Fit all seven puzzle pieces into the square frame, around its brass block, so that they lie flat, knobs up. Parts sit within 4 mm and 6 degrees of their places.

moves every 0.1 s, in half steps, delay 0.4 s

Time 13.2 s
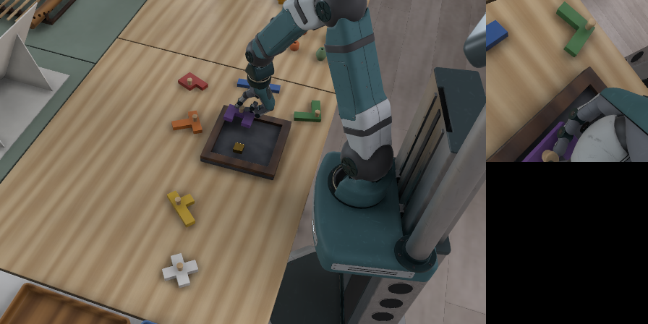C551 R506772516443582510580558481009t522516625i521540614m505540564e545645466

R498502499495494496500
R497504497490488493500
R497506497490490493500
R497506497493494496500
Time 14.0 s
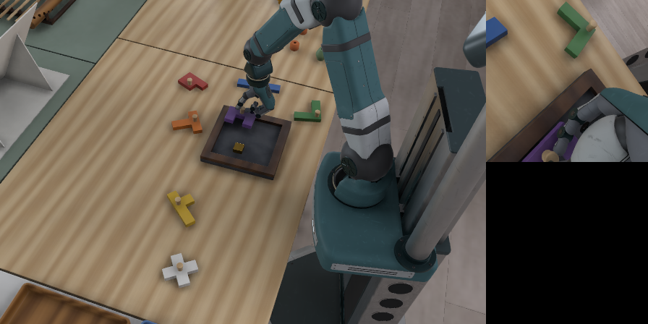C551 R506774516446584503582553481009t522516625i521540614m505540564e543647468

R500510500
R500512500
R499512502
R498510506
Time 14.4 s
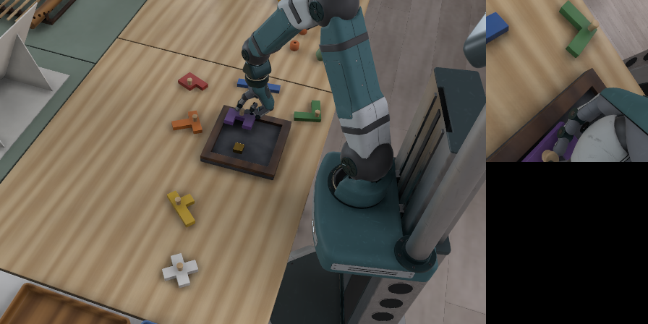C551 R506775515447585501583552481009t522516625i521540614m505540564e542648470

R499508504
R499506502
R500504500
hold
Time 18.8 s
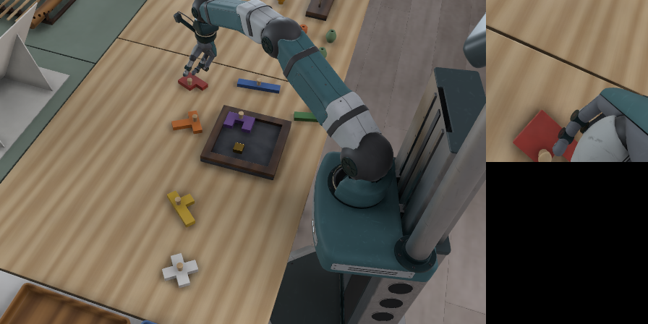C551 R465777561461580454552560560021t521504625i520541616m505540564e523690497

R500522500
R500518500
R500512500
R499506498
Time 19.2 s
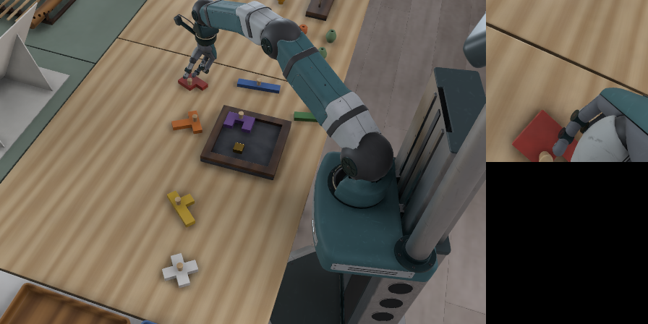C551 R465780561461580454552560560021t521504625i520541616m505540564e522691497

hold
hold
R500500500i500501500
hold
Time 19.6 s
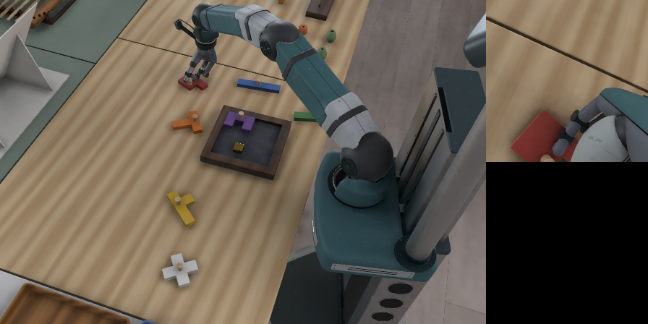C551 R465784561461580454552560560021t521504625i520541616m505540564e522693498

Rt499514500i500499498
hold
Rt500513500i500498498
Rt500511500i500498498
Rt500511499i499497497
Rt500511499i499496496
Rt501511499i500494495
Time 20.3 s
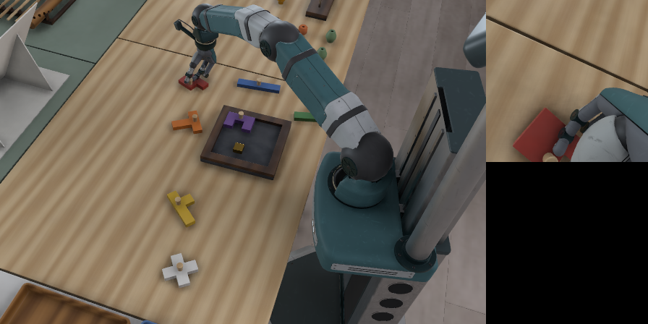C551 R465784561461580454552560560012t520513625i520540615m505540564e522693498

Rt503509500
hold
Rt502508500i500494495
hold
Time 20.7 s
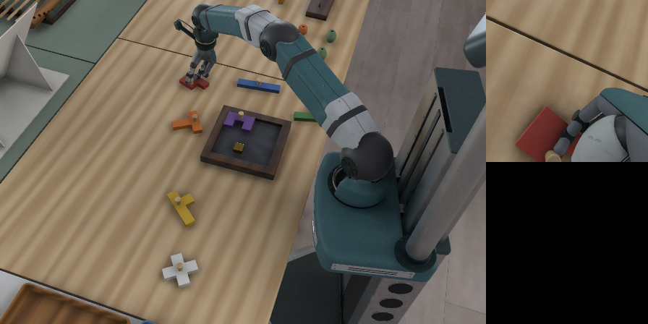C551 R465784561461580455552560560010t520515625i520541614m505540564e522693497

hold
R498490499
R499476498
R502456494500496500500
R505444489500490500500
R509440475500478500500
R514446458498464499500
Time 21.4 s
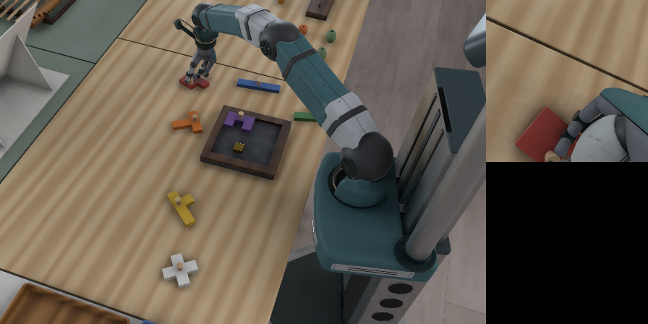C551 R465782561461580454553560560010t522515626i520539612m505540564e522693497

R518460443498450499500
R521478431498442499500
R522492427498438499500
R523498425498436499500
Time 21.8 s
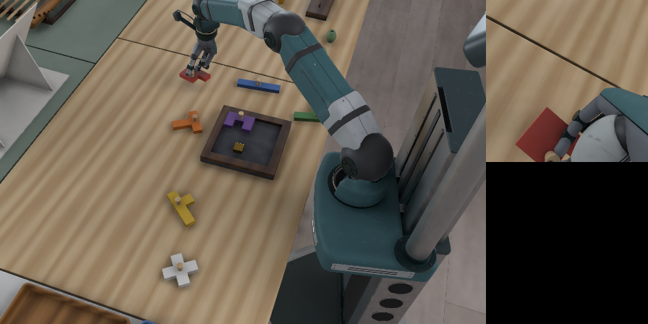C551 R466771557466580450545560566010t522515626i520539612m505540564e524685495

R523498423498434499500
R523498423498432499500
R523500423498432499500
R523500423498432499500
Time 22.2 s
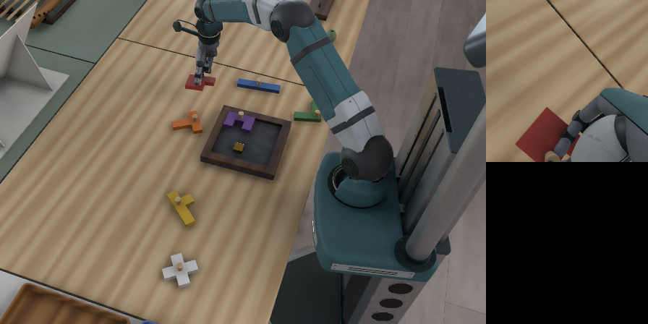C551 R472767542490580440514561578010t522515626i520539612m505540564e526672488

R522498421498430499500
R523498419498430499500
R524500420498430499500
R524500420498430499500
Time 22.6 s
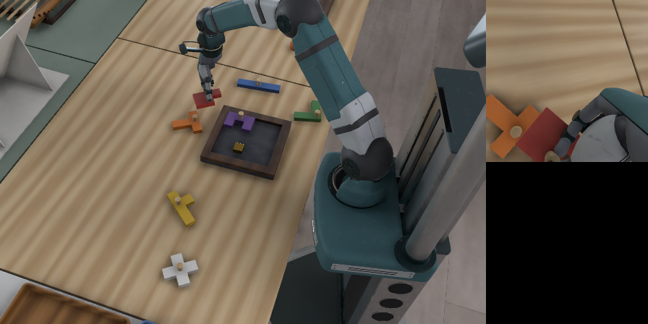C551 R478767526520579442475561575010t522515626i520539612m505540564e528662480

R523500423498432499500
R522500429498436499500
R518504443498448499500
R513508460498462499500
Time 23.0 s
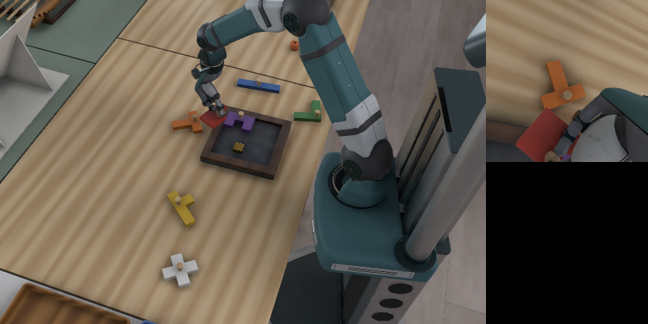C551 R484767509546579459441562552010t522515626i520539612m505540564e530655471

R508516479498480499500
R504522493500492500500
R501522496
R501516498
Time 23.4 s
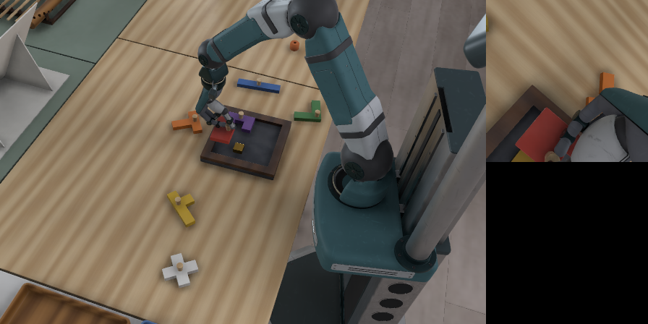C551 R489768496559579481425562523010t522515626i520539612m505540564e532649463

R500510500
hold
hold
hold
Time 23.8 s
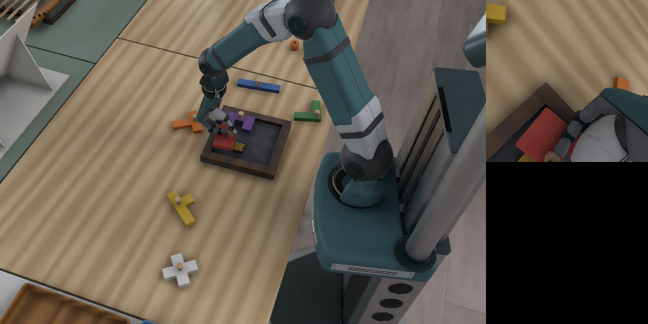C551 R490772495560579485423562518010t522515626i520539612m505540564e530650462

R498500499502508501500
R499502498501514502500
R501504498501514502500
R501506498
R500506500500504500500
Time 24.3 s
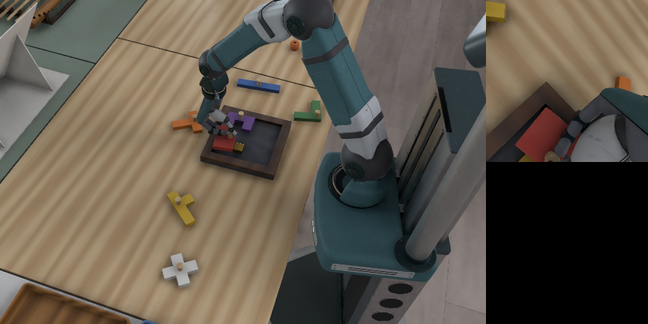C551 R490773495560579485424562518010t522515626i520539612m505540564e530650463

R500506500
R500504500
R500504500
R500506500
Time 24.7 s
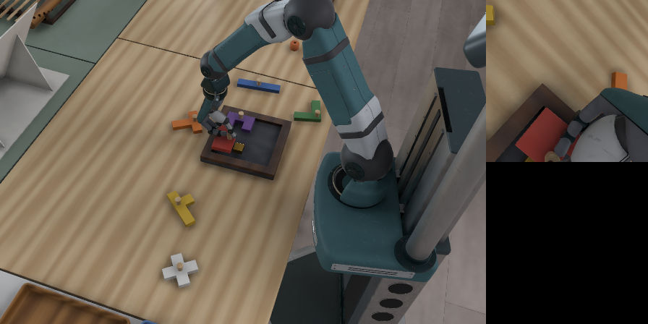C551 R490774494558579481425561525010t522515626i520539612m505540564e530650463

R500506500
hold
hold
hold
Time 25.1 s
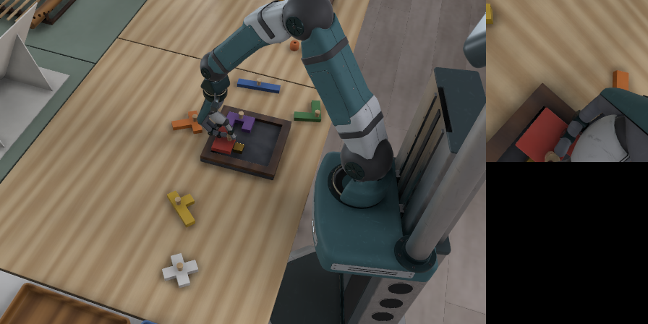C551 R490775494558579480425561525010t522515626i520539612m505540564e530651463

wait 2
R498502499
R498504499
R500508500
R500508500
R501508498
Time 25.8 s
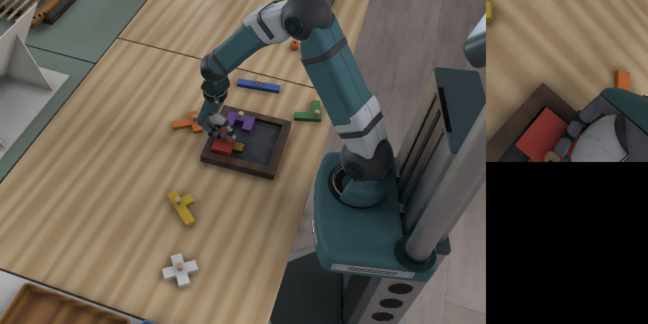C551 R490776494558579480425561525010t522515626i520539612m505540564e529651464

R497508497
R497508497
R498510499
R499508502
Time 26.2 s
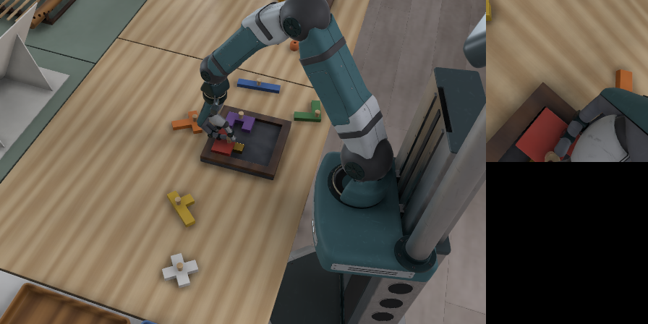C551 R490777494558579480425561525010t522515626i520539612m505540564e528652464

hold
hold
Rt501493500i500502503
Rt503485499
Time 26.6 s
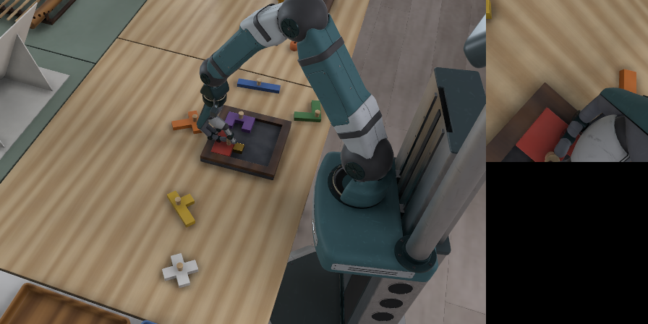C551 R489779494558579480425561525010t522514626i520538611m505540564e527653465

Rt505485499i500503503
Rt501486498i500503503
Rt498496499i500502502
Rt496502500
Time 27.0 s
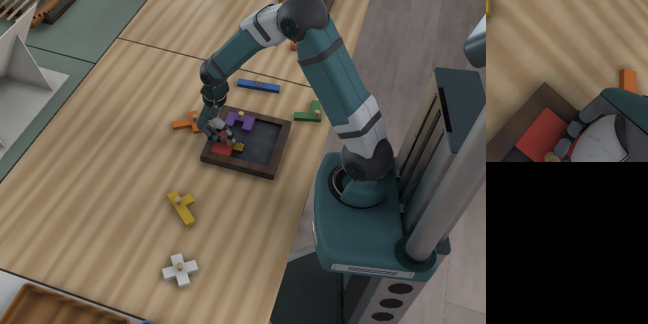C551 R489779494558579480425561525013t522512626i520539612m505540564e527653465

Rt497505500
Rt498505500i500499500
hold
Rt499502500
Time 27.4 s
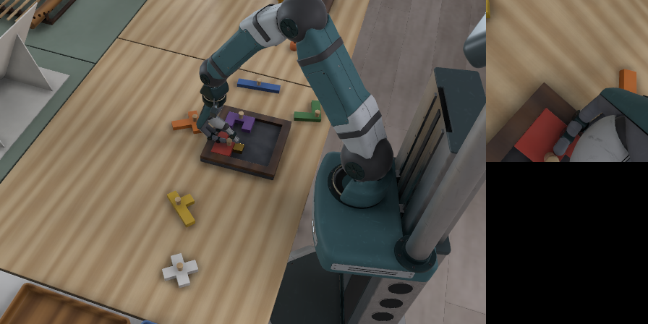C551 R489779494558579480425561525028t524498624i520542616m505540564e527653465

hold
Rt500501500
hold
R498490501
R495480503
R494468500
R493464494500502500500
R487472480500504500500
R477484463500508500500
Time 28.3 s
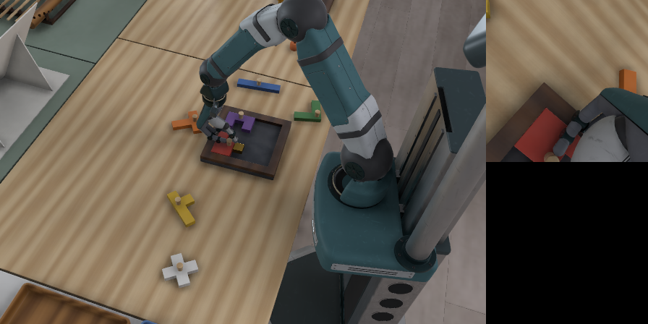C551 R489779494558579480425561525021t521504625i520541616m505540564e527653465

R460492441500512500500
R449496423500516500500
R440500411500518500500
R437500406500520500500
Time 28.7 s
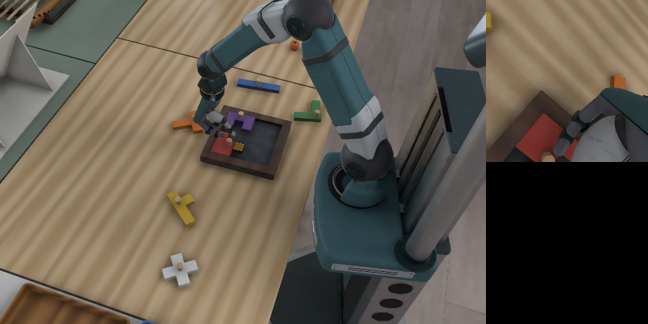C551 R487772492557580480425561527021t521505625i520541616m505540564e530650462

R438500404500520500500
R438502404500520500500
R442506411500520500500
R447512421500518500500
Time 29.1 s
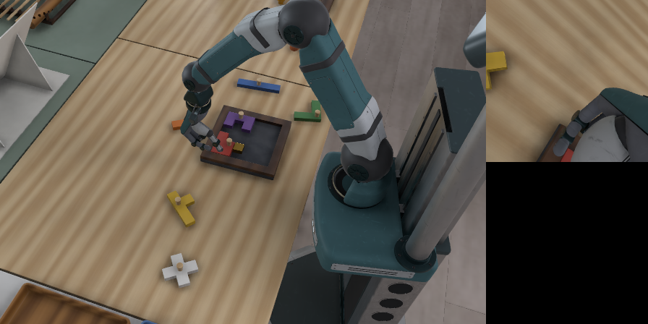C551 R477771477555579474428561534021t521505625i520541616m505540564e526649455

R460518441499514502500
R474524460499510502500
R485522479499506502500
R496518493
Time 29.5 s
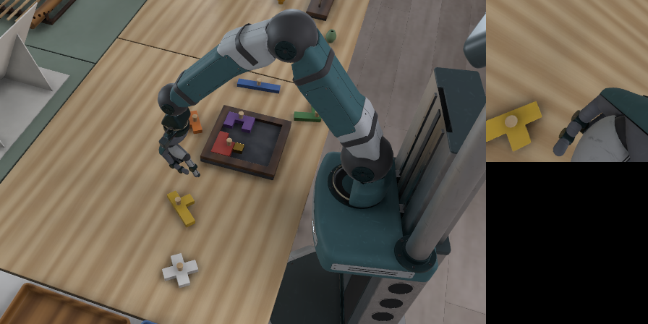C551 R464772456551579466434561544021t521505625i520541616m505540564e520651446

R500510500
R500504500500500500500
R500500500
hold
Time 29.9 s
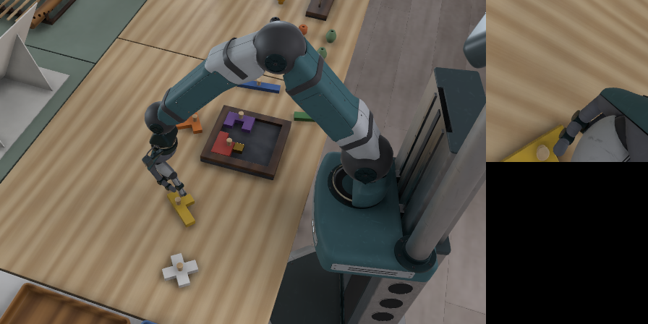C551 R457776447548580463438560549021t521505625i520541616m505540564e515655442

hold
R500506500
R498512499
R498518499
R500522500
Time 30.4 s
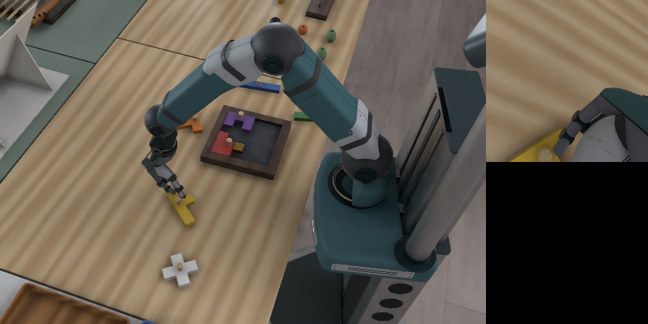C551 R457777446547580462438560550021t521505625i520541616m505540564e514655442

R502522501
R500518500
R500512500
R502506499
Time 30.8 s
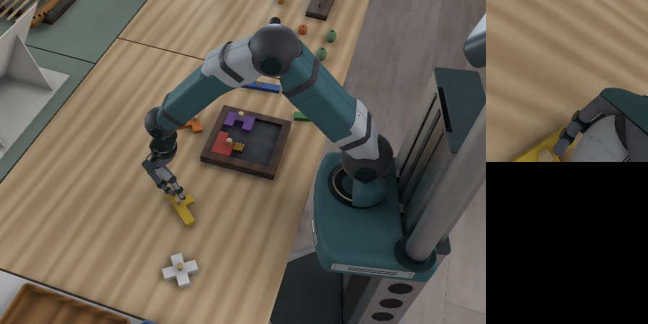C551 R457780446547580463438560550021t521505625i520541616m505540564e513656443

hold
hold
hold
Rt500514500i500498498
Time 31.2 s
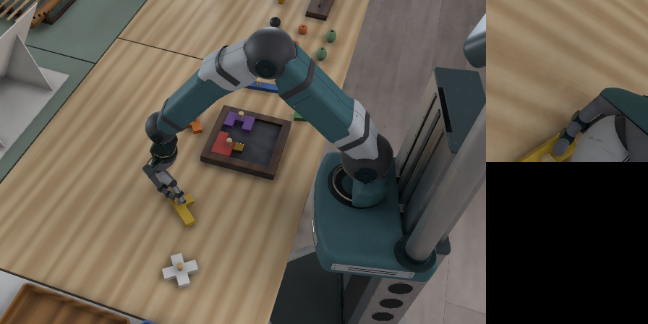C551 R457783446547580463438560550021t521505625i520541616m505540564e511658443

hold
hold
Rt499510499i500499498
Rt499512500
Ri500497497
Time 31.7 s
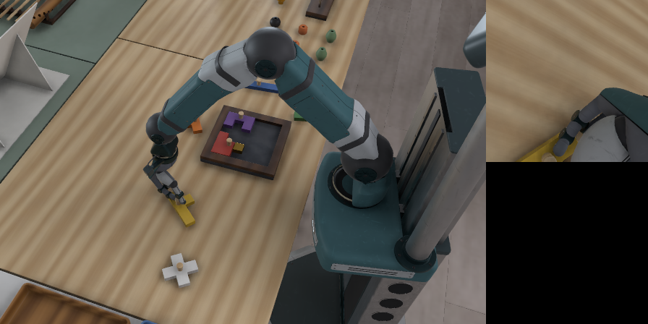C551 R458784446547580463438560550015t521510625i520540615m505540564e511658443

Rt500509500i500495496
R500502500t502509500i500494495
hold
hold
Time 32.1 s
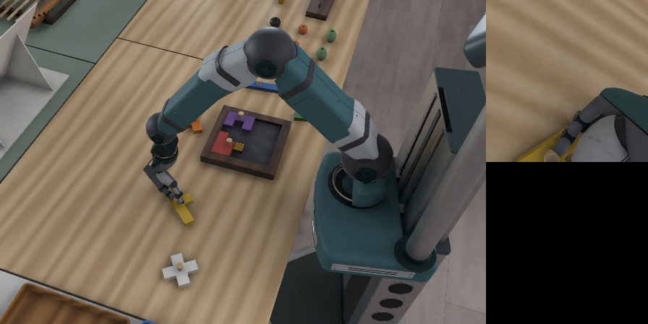C551 R458783446547580463438560550010t520516625i520541614m505540564e511658443

R500488500
R500474500
R504454501500496500500
R509442505500488500500t499502499i500498500
R515440513500478500500i500496499
R522448519500466500500t498501498
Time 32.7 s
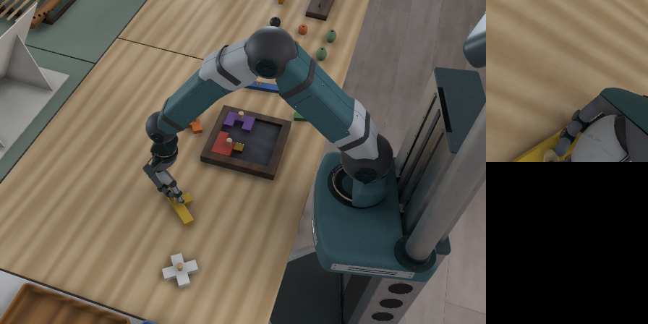C551 R457782446547580462438560550009t521516626i520540612m505540564e511658443

R528464525500454500500t500503498i500495497
R534482528501448498500t502505498i500495496
R538496529499444498500t503509499
R538500529501444498500
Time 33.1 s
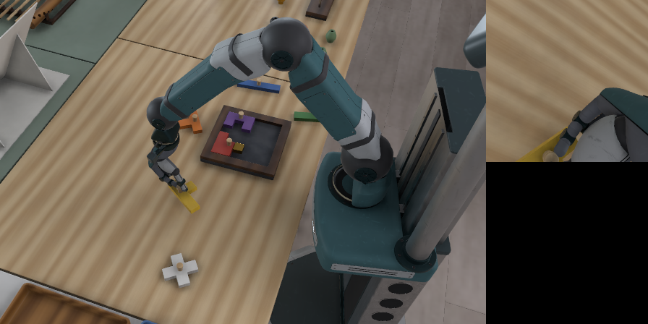C551 R460771448551580468432560542010t520515625i520539613m505540564e518652442

R538500529500444500500
R538498529500444500500t499506501i500501500
R539500530499444498500t497506501
R540500528499444498500t498506501i500500499
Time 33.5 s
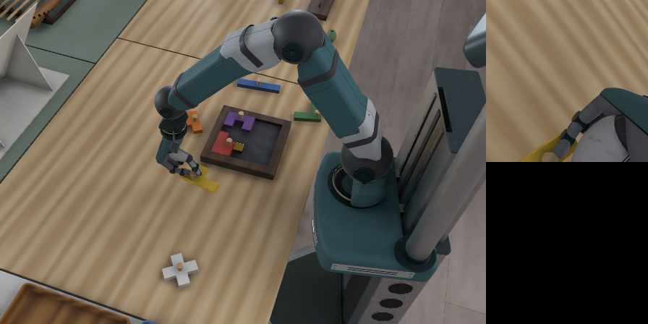C551 R468767455560580490421560513010t521514624i520537612m505540564e523649443

R540500528500444500500t499506501i500498498
R542498528500446500500t502506500i499495496
R541500530498446499500i499494495
R541500530498446499500
